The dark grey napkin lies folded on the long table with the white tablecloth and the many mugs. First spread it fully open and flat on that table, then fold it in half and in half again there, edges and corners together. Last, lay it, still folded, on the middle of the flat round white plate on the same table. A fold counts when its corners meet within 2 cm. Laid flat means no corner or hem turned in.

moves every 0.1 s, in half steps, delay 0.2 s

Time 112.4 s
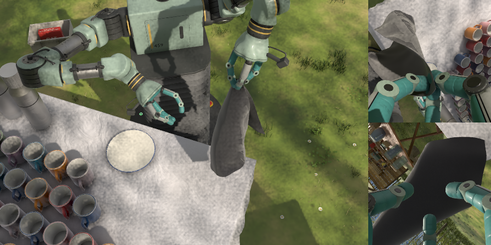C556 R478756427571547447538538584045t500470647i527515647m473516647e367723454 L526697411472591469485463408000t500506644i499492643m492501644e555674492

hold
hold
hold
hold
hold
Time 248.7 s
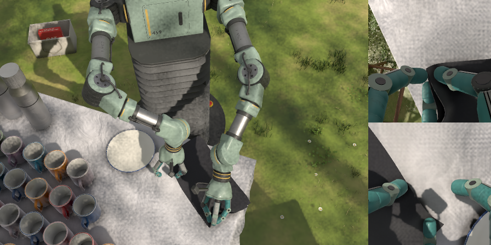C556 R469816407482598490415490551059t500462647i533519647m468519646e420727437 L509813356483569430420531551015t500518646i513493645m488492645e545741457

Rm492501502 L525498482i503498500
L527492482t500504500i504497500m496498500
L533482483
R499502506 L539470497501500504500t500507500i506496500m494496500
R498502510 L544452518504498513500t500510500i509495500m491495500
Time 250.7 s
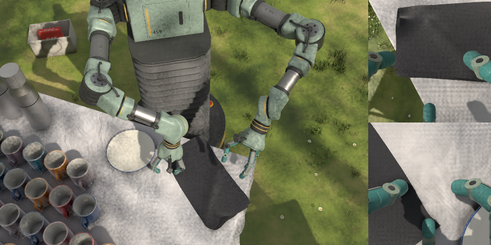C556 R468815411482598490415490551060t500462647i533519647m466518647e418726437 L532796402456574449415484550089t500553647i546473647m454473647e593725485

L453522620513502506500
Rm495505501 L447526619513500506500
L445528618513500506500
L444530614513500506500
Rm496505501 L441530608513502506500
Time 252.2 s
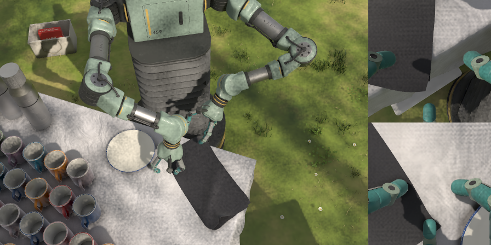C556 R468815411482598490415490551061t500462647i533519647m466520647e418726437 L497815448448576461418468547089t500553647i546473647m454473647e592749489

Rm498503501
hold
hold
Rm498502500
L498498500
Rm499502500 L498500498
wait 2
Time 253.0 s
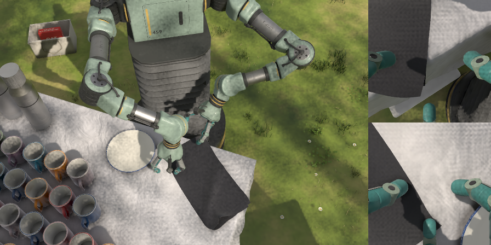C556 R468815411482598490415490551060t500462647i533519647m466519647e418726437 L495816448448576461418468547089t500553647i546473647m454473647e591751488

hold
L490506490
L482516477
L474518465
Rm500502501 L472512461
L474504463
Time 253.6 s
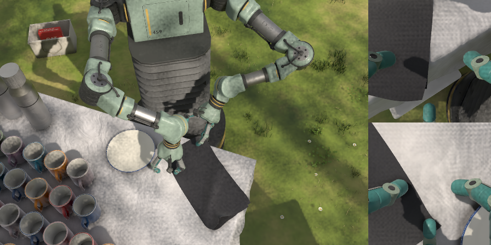C556 R468815411482598490415490551060t500462647i533519647m466519646e418726437 L495817446448576461418468547089t500553647i546473647m454473647e589751486

L477500468t500497500i498502500m502502500
Lt500493499i491505499m509506499
Rm500501501 L493496493t500497500i498502500m503502500
L500496500t500496500i495503500m505503500
L503494505t500493499i493504499m508504499
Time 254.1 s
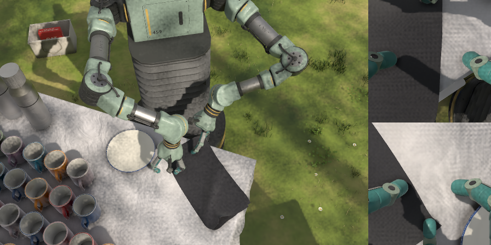C556 R468815411482598490415490551060t500462647i533519647m467519647e418726437 L490819439448576462418468547084t500550647i543475647m457475647e584753481

Lt500493499
L505496507t500493499i493504499m509504499
L505496507t500493500i492504499m508504499
L505496507t500498501i499500501m500500501
L505496507t500496500i495503500m505503500
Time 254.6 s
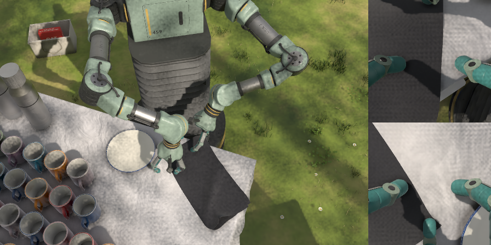C556 R468815411482598490415490551060t500462647i533519647m467519647e418726437 L490819439448576461418468547064t500541646i534480646m466480646e584752482

L503496507t500499501i501500501m499500501
L503496507t500495499i494503499m506503499
L503496507t500498501i499501501m501501501
L503496507t500495499i494504499m506503499
L505496507t500488497i485509495m515509495
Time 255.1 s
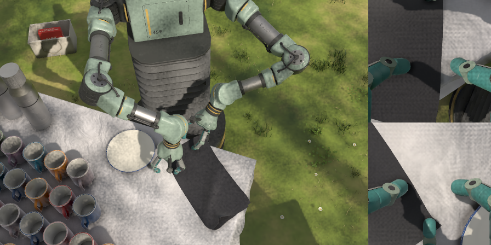C556 R468815411482598490415490551060t500462647i533519647m467519647e418726437 L492819440448576461418468547053t500536646i530483646m470483646e586752483

L505496507t500499500i498501500m501501500
Lt500492498i491505497m509505497
L503496505t500501502i505497503m496497503
L503496505t500497500i496502500m504502500
L503496505t500490496i486508494m513508494
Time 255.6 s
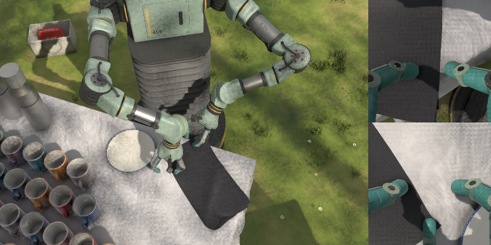C556 R468815411482598490415490551060t500462647i533519647m467519647e418726437 L493818441448576461418468547035t500528645i521488645m479488644e587752484

L503496505t500497501i498501501m501501501
L503496505m498499503
Rm500501500 L503496505t500502503i504497504m496498504
L503496505t500497501i501499502m500500502
L503496505t500494498i493504497m508504497
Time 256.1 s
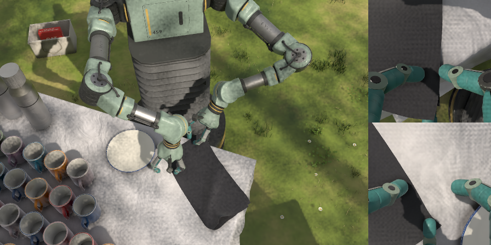C556 R468815411482598490415490551060t500462647i533519647m467519647e418726437 L494818442448576461418468547023t500522646i516491645m484491645e588751485

L503496505t500485493i481511489m519511489
L503496505t500496500i497502500m503502500
L503496505i504497503m497498503
Rm501501501 L505498505t500496499i494502498m506504497
L503496505t500483491i479511486m522513485
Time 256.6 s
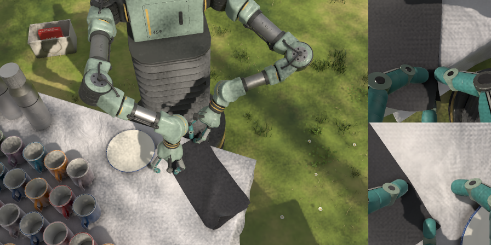C556 R468815411482598490415490551060t500462647i533519647m467519646e418726437 L495817442448576461418468547009t500515644i510496643m490494644e589751486

L503496505t500475484i469517475m531519474
L505498505i471514477m528517476
L503498505t500482489i476508482m526517477
hold
L499496504
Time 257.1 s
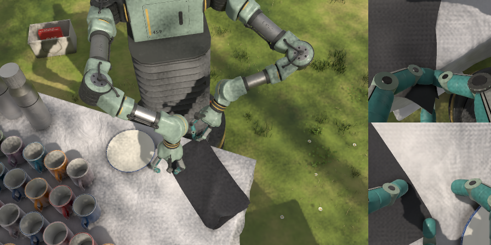C556 R468815411482598490415490551059t500462647i533519647m467519647e418726437 L496817443448576461418468547000t500508642i506503640m494494643e590750487

Lt500482488i475507482
Lm526518477
L502492502
L502486502t500481487
L503480505i474508481m526518476
L505476505
hold
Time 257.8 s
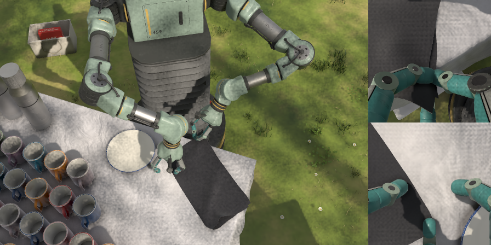C556 R468815411482598491415490551059t500462647i533519647m467519647e418726437 L496816443448576461418468547001t500509643i507503641m494494644e590750487

L504488503
hold
Lt500480487
hold
hold
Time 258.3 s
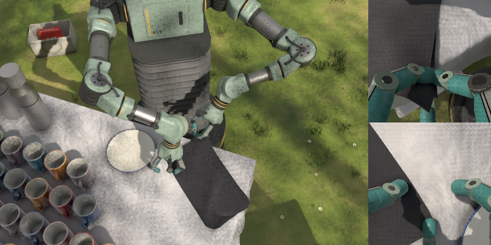C556 R468815411482598491415490551059t500462647i533519647m467519647e418726437 L497814443448576461418468547001t500509643i507504641m495494644e591748487

R499502508498506500500 L507498505500506500500
R501502516498510500500 L515498507500512500500
R504502525498516500500 L525498508500518498500e515460505
R507502532500520502500 L531498507500520498500
R508502536500524502500 L537498508500522500500
R509502540500526500500 L541500509502526500500
R511502544500528500500m498503501 L541500509502528500500
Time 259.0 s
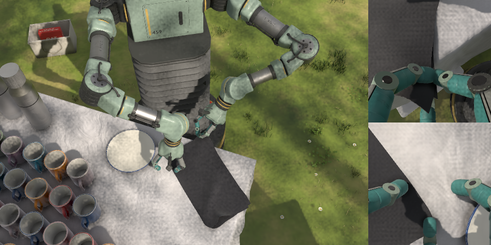C556 R468816414482598492419490557058t500462647i533519647m469518647e418726437 L500814444445576465422468554001t500509643i508504641m495494644e594743488

R512502549500528500500 L543498507500530500500e502430490
R512502549500530502500 L542498505500530498500e500436490
R512502551500530502500m498503501 L542498503500530498500e502460498
R512502551500530502500 L540498501500528498500e509486510
R512502551500530500500m497504501 L538498502500530500500
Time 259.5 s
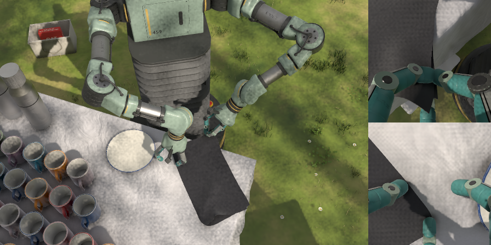C556 R471816422481598495431490572058t500462647i533519647m468518647e420728437 L508814446440576477434468567001t500509643i508504641m495494644e596732489

R512502551500530500500m497504500 L534498504500530500500
R512502551500528500500m497505500 L530498505500530500500
R510502546500526502500 L526498504500526500500
R509500544500524502500 L522498504500524500500
R509500540500522502500m499504501 L520498503500522500500
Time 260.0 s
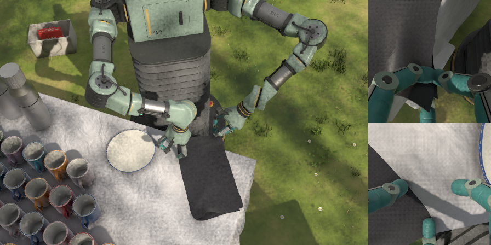C556 R474816432480598500448490585060t500462647i533519647m466518646e421730437 L516814447437577490448468579001t500509643i508504641m495494644e598732492

R506500534500518500500 L516498501500518500500
R504500525500512500500t500499500m500503501 L510498502500512500500
Rm500502501
Rm501498500
Rt500501500m502497500
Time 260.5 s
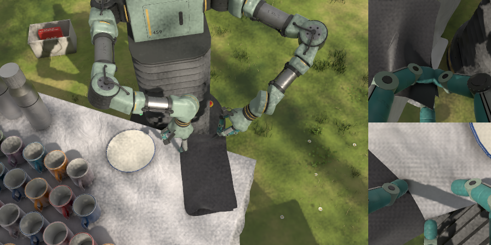C556 R476816439480598502460490591062t500462647i533519647m465522647e423731437 L520814447436576499460468586001t500509643i508504641m495494644e599734493

hold
hold
hold
R497484508t500499500i502502500m498500500
R496468511500498500500t500497500i504503500m496501500
R501464518492488499500t500491500i508505500m492504500
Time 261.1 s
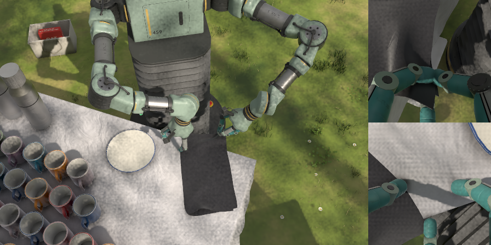C556 R477816439480598502461490592061t500461647i533519647m467520647e423732437 L520815447436576500461468586001t500509643i508504641m495494644e599734493

R506472521484476499500t500493500
R510484526478468498500
R512488526474464498500i502501500
R512490526474462498500
R512490524474460498500
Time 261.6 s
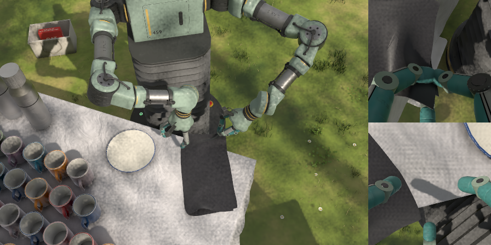C556 R477811442480598493452496588077t500454647i540523647m460523647e424727437 L520815447436576500461468586001t500509643i508504641m495494644e599734493

R512492524474462498500
R512492524474462498500
R512492524472462497500
R512492526474462498500
R510490524474462498500
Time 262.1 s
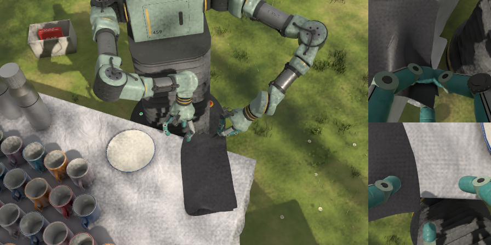C556 R480809446487595471431512571078t500453647i540524647m459524647e431722438 L520815447436576500461468586001t500509643i508504641m495494644e599734493

R510492524474462498500
R510492524472462497500
R510492524472462497500
R512492526472460497500e567474524
R512494522474462498500e601442548
